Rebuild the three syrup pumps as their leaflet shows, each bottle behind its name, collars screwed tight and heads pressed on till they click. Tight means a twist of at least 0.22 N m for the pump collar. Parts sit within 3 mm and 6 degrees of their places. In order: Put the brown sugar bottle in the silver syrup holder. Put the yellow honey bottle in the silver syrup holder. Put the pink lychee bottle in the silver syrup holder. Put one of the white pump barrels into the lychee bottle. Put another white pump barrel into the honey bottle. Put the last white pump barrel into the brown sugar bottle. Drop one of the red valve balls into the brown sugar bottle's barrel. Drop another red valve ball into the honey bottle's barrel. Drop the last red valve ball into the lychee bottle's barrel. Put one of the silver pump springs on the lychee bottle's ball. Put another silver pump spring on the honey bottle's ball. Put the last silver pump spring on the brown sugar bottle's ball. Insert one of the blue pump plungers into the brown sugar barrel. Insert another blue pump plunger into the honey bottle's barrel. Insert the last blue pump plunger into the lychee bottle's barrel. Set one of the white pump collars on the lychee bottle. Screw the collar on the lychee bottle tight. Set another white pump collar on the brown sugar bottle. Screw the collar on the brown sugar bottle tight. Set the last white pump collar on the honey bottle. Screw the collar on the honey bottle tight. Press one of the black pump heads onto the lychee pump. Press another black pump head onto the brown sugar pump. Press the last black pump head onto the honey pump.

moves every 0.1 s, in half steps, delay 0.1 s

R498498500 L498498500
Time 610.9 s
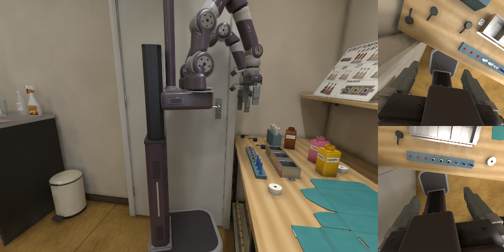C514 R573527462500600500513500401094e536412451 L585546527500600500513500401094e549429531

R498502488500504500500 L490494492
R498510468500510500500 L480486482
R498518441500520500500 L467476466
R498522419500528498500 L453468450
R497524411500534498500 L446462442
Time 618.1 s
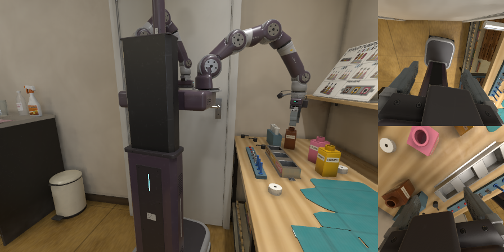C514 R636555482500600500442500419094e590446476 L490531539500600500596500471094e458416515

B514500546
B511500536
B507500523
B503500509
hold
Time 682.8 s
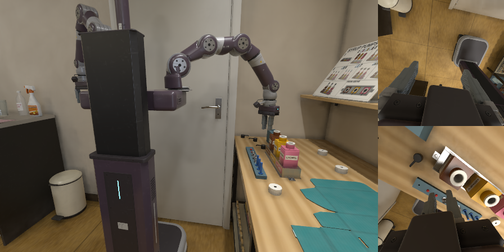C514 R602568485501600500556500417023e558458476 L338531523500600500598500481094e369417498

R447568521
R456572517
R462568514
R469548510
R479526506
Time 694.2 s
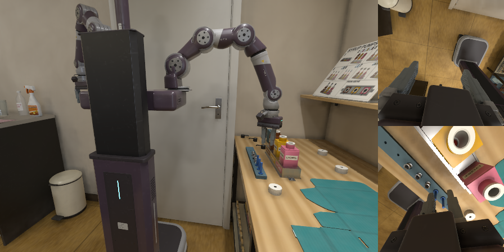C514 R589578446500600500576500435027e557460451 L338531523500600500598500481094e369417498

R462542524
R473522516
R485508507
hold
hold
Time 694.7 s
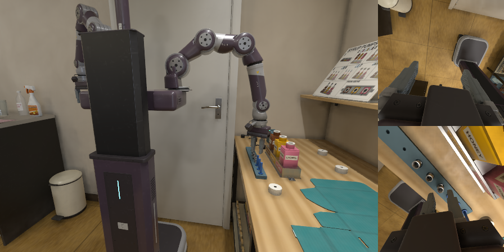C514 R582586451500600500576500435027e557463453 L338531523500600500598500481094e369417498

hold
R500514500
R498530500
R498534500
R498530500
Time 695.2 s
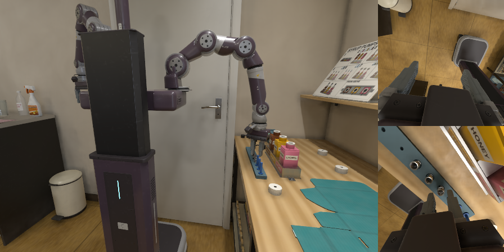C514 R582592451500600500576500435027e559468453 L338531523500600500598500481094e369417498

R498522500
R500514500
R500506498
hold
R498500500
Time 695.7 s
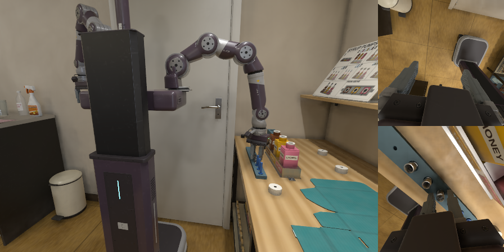C514 R582595451500600500576500435027e559472453 L338531523500600500598500481094e369417498

R498498500500500500482
hold
hold
hold
R500496500
R500484502
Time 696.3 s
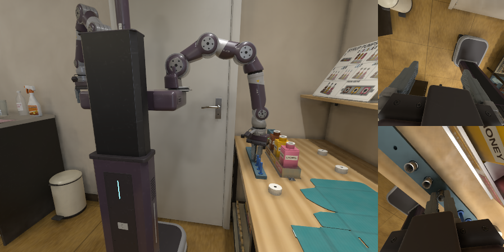C514 R582595451500600500576500435016e559472453 L338531523500600500598500481094e369417498

R502468502
R509458496
R519452492
R530438486
R541420480
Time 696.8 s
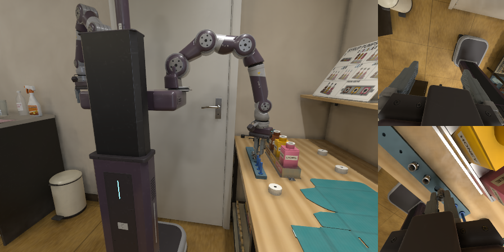C514 R586583449500600500576500435016e557462452 L338531523500600500598500481094e369417498

R546414475
R547414470
R548414466
R549420460
R554438453
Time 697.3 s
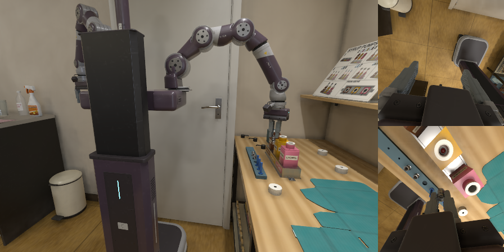C514 R600560440500600500576500435016e554450448 L338531523500600500598500481094e369417498

R555464448
R547488458
R531502471
R514504487
hold
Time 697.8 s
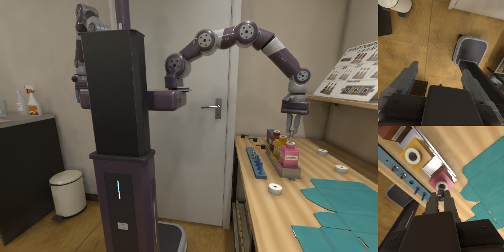C514 R610556431500600501576501435016e557455443 L338531523500600500598500481094e369417498

hold
hold
hold
R498512500
R498524500
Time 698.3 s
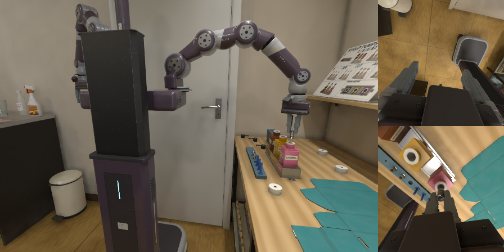C514 R610557431500600500576500435016e557456443 L338531523500600500598500481094e369417498

R496524499
R496520499
R496522499
R498524500
R498520500
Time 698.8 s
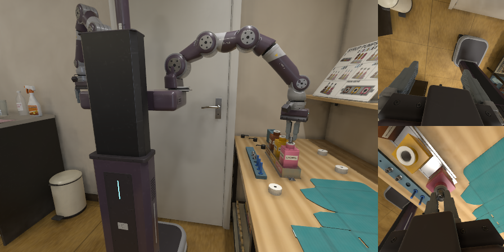C514 R609564430500600500576500435016e559461443 L338531523500600500598500481094e369417498

R498516500
hold
hold
hold
hold
hold
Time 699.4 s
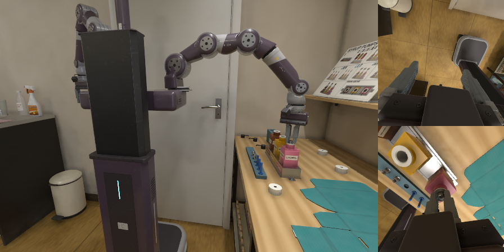C514 R609566430500600500576500435016e559463442 L338531523500600500598500481094e369417498

R498498500500500500515
R498498500500500500511
hold
hold
R495494505
R490486512
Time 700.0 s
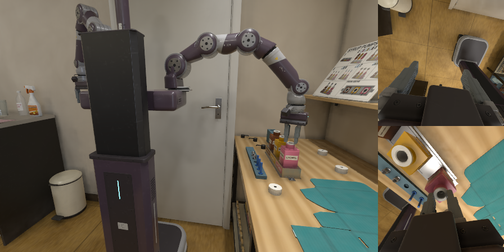C514 R609566430500600500576500435027e559462443 L338531523500600500598500481094e369417498

R479484527
R458488547
R447502562
R442524567
R445546564
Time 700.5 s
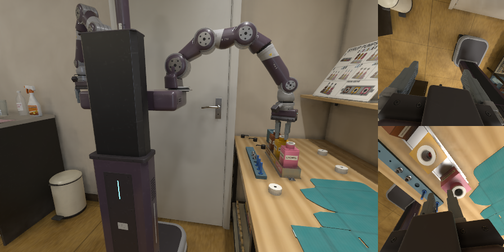C514 R600566442500600500576500435027e556454450 L338531523500600500598500481094e369417498

R450562557500500500500e513520532 Le502500500
R453568552
R457564549
R462550542
R472530532
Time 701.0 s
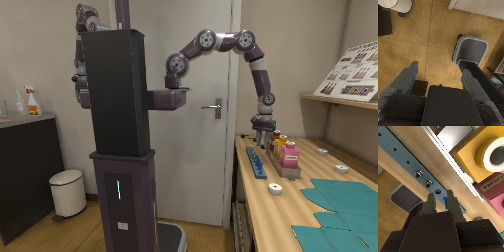C514 R587583457500600500576500435027e559462459 L338531523500600500598500481094e369417498

R482514520
hold
hold
hold
hold
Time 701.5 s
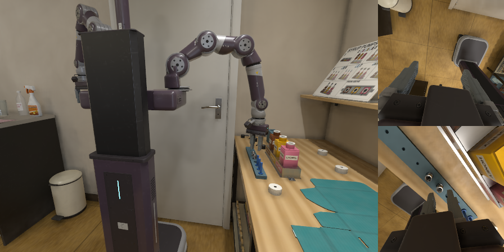C514 R584586460500600500576500435027e559463460 L338531523500600500598500481094e369417498

R496514503
R495530503
R496536503
R498532502
R496524501
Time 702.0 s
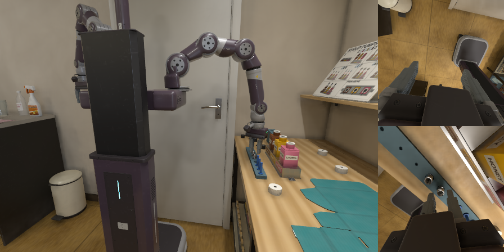C514 R583592461500600500576500435027e560470461 L338531523500600500598500481094e369417498

R496516501
hold
hold
R498498500500500500482
hold
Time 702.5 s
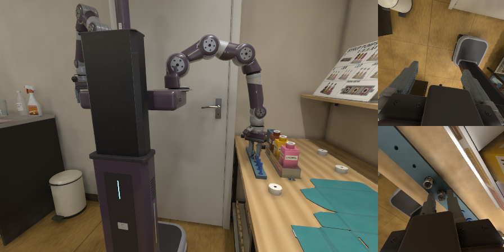C514 R583595461500600500576500435026e561472461 L338531523500600500598500481094e369417498

hold
hold
R500496500
R500484500
R500468500
R506458499
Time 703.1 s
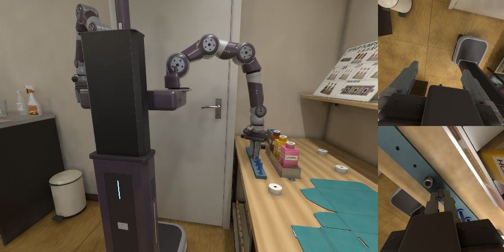C514 R583592461500600500576500435016e560469461 L338531523500600500598500481094e369417498

R516450499
R530434496
R539420492
R547414491
R551414490
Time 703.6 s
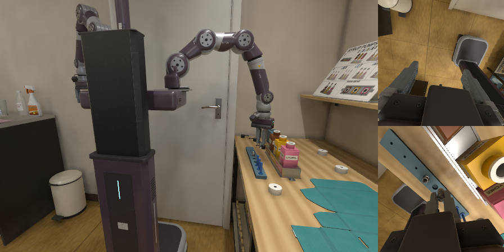C514 R592573459500600500576500435016e557456460 L338531523500600500598500481094e369417498

R555414491
R557424491
R563446489
R565470487
R553490489
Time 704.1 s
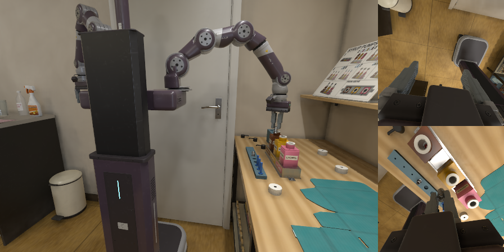C514 R609556456500600500576500435016e558452458 L338531523500600500598500481094e369417498

R537500493
R520502496
hold
hold
hold
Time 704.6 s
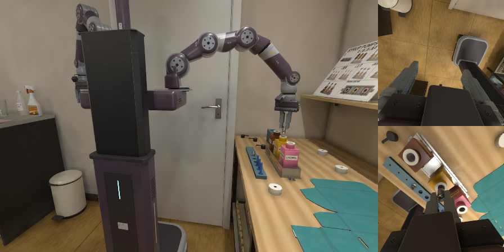C514 R614556455500600500576500435016e560456458 L338531523500600500598500481094e369417498

R496514501
R496528499
R498530498
R500528500
R500526500
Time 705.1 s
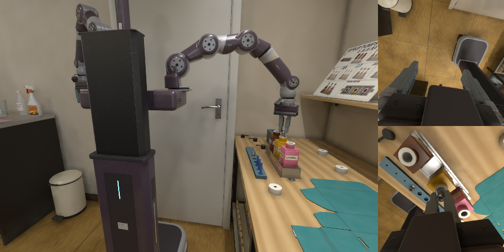C514 R614563455500600500576500435016e561461457 L338531523500600500598500481094e369417498

R498522498
R498510498
hold
R498498500
hold
R498498500500500500514
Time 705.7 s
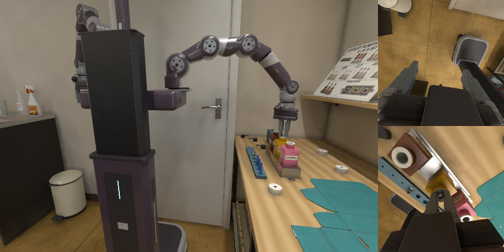C514 R614566455500600500576500435016e562463457 L338531523500600500598500481094e369417498

R498498500500500500511
hold
hold
R498496500
R493490504500502500500
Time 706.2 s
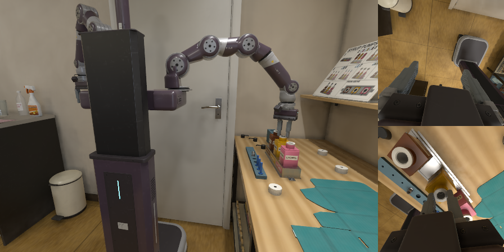C514 R614566455500600500576500435027e562463457 L338531523500600500598500481094e369417498

R484482509500506500500
R462482524500514500500
R440490536500522500500
R431506540500528500500
R431524540500532500500
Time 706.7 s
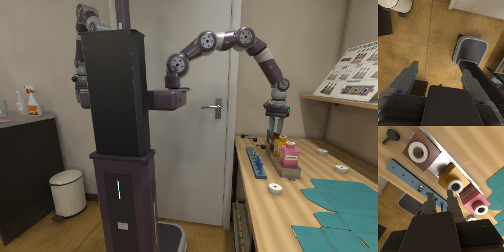C514 R603565462501600500564499423027e558454462 L338531523500600500598500481094e369417498

R437548531500534500500
R447566523500534502500
R455572519500532502500
R459568518502528500500
R468550514502518500500
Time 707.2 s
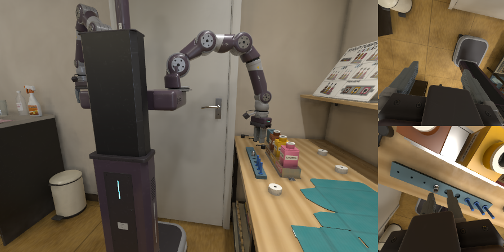C514 R588582469500600500538500407027e558462467 L338531523500600500598500481094e369417498

R476530511500510500500
R489510506
R496502501
hold
hold
R498512500
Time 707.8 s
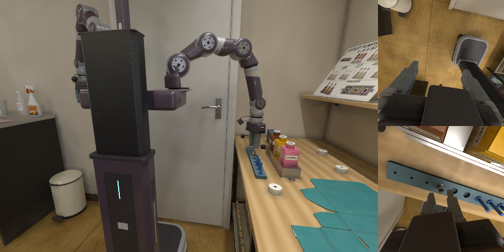C514 R586586471500600500533500406027e559465468 L338531523500600500598500481094e369417498

R496526501
R496534501
R500532500
R500522500
R500514500
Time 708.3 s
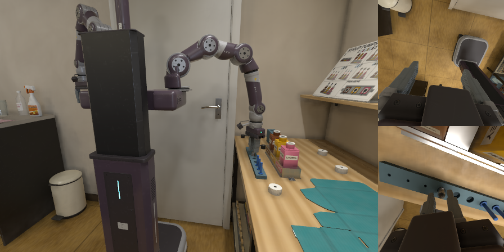C514 R585594471500600500533500406027e560472468 L338531523500600500598500481094e369417498

hold
hold
R498498498500502500482
hold
R500498500
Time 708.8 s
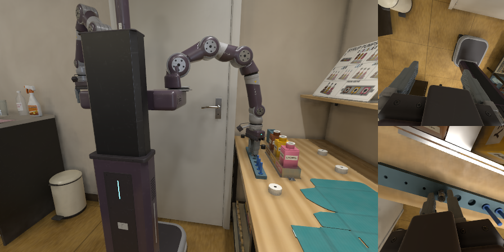C514 R585595471500600500533500405016e560473468 L338531523500600500598500481094e369417498

hold
R500496500
R498484500
R500468500
R508460500
R521452502
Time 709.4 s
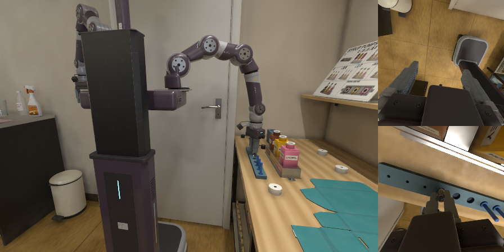C514 R586591471500600500533500405016e560468468 L338531523500600500598500481094e369417498

R534440506500500500500
R549426511
R554416514
R555412518
R559414519
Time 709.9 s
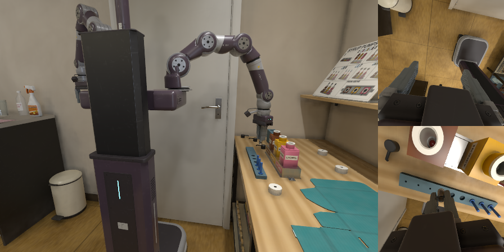C514 R598572473500600500533500405016e558456469 L338531523500600500598500481094e369417498

R563420518
R567440519
R567466521
R555488518
R539500513
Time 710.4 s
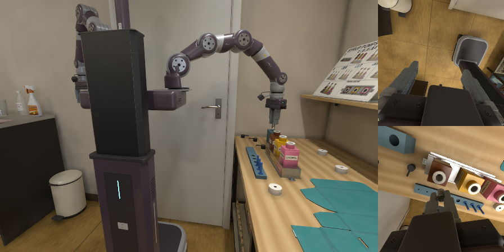C514 R615556479500600500533500405016e560459471 L338531523500600500598500481094e369417498

R520502506
hold
hold
hold
R496514499
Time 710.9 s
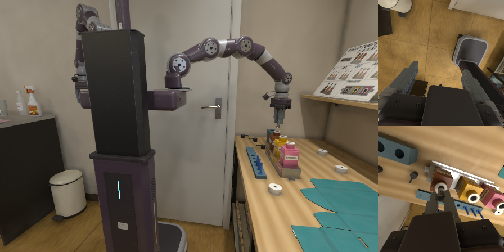C514 R619556480500600500533500405016e561462472 L338531523500600500598500481094e369417498

R493530497
R495532497
R495528497
R498526498
R498522500
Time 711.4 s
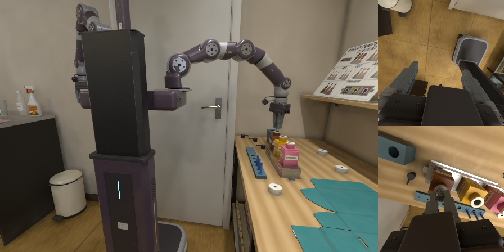C514 R618564480500600500533500405016e563467472 L338531523500600500598500481094e369417498

R498512500
hold
hold
hold
R498498498500500500515
R498498498500500500511
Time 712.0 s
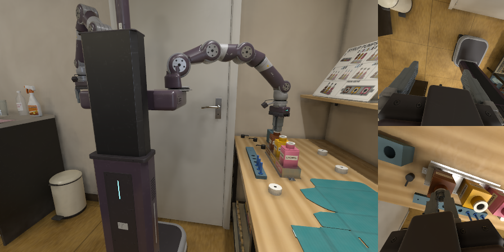C514 R618567480500600500533500405016e563468472 L338531523500600500598500481094e369417498

hold
hold
R496494499
R491486494
R476482480500506500500
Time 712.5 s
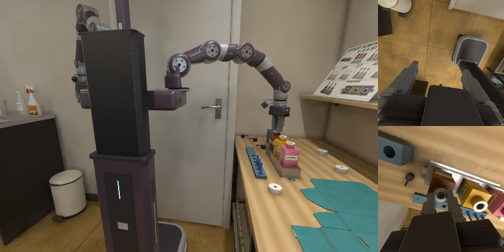C514 R618566479500600500533500405027e562467471 L338531524500600500598500481094e369417498

R455484460500512500500
R440492445500518500495
R430500436500524500500
R427512433500528500500
R430526434500532502500
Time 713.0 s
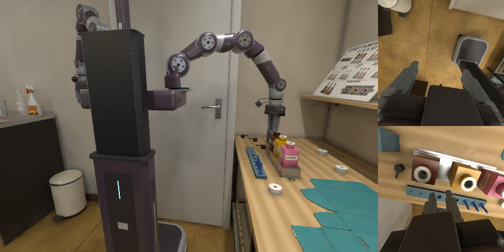C514 R602565464501600500514500401022e557454463 L338531523500600500598500481094e369417498

R436536435500532502500
R440546434498530500500
R442544436498526500500
R440538436500524500500
R449528447500518500500
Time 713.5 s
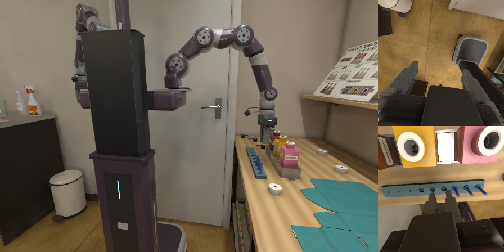C514 R587576448501600500489500401022e556456450 L338531523500600500598500481094e369417498

R460518465498510500500
R478508482498506500500
hold
R498498500
hold
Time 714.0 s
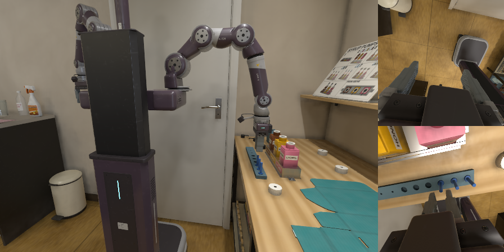C514 R580579441500600500481500402022e555457446 L338531523500600500598500481094e369417498

hold
R498516500
R496534501
R496538501
R498534500
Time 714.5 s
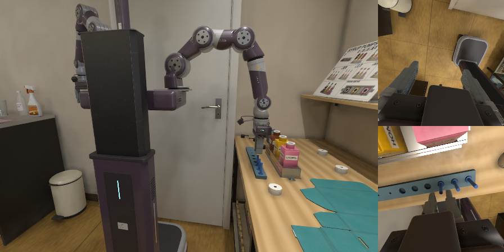C514 R579584441500600500481500402022e556463446 L338531523500600500598500481094e369417498

R498526500
R498516502
R498508502
hold
R500498500
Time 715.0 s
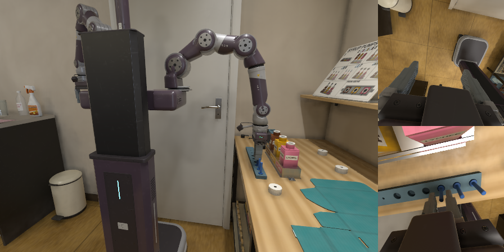C514 R579590441500600500481500402022e557467446 L338531523500600500598500481094e369417498

R500498500500500500478
hold
hold
hold
R498494500
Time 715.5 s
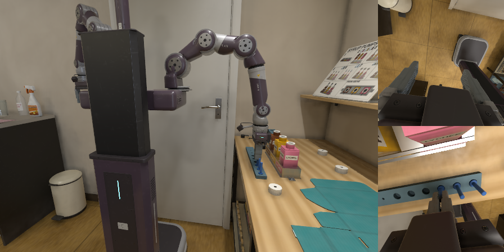C514 R579590441500600500481500402008e557467446 L338531523500600500598500481094e369417498

R500482500
R502470502
R511464512
R523460524
R536452538
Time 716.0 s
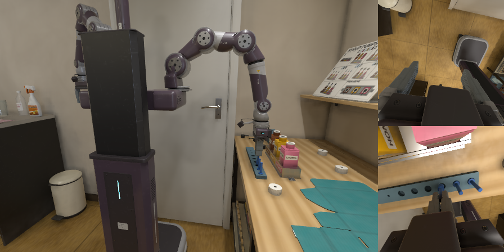C514 R581583443500600500481500402008e556460449 L338531523500600500598500481094e369417498

R549440551
R552430557
R554426557
R554428555
R554432555
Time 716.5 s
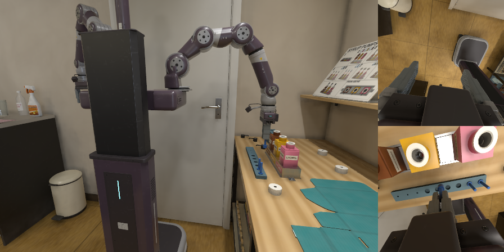C514 R595566457500600499481499402008e555450460 L338531523500600500598500481094e369417498

R558434558
R562440563
R562458565
R562474563
R548492548
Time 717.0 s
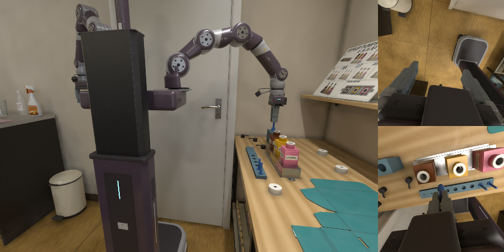C514 R612551474500600499481499402008e558453469 L338531523500600500598500481094e369417498

R533504530
R515504513
hold
hold
hold
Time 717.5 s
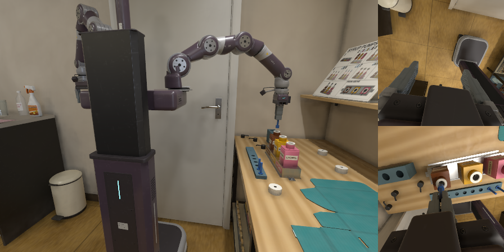C514 R618551480500600500481500402008e560457471 L338531523500600500598500481094e369417498

hold
R498514498
R498528498
R498528498
R500524498
